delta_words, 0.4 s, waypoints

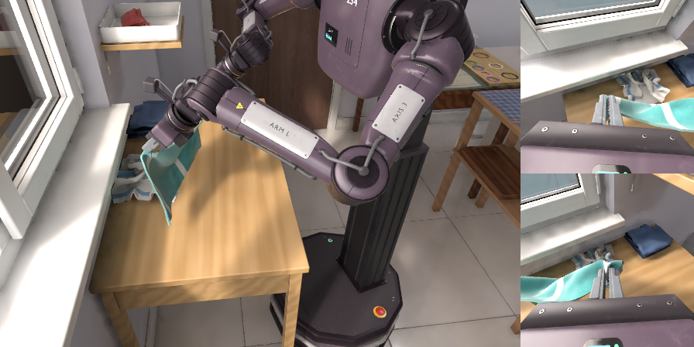R -164 514 991, -73 65 20, 26 0 97, 6. L -249 515 723, -66 71 22, 31 0 95, 3. Base. Camera 1577, 0 64 77, 100 0 0

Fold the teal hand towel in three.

R right 2 up 2 away 8 tipaway 0 open 1 L left 2 up 2 away 6 tipaway 0 close 3 B500500500
